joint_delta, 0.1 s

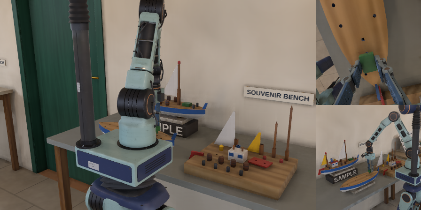R joints -14 25 15 118 -11 38 -53, 402 192 101, 0 0 -100, 100 0 0, 35. Torso joints 445. Base. Camera -812 -680 609, 79 55 -26, 57 -82 -1

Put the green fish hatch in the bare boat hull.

R500501500500499499500491 B500500500
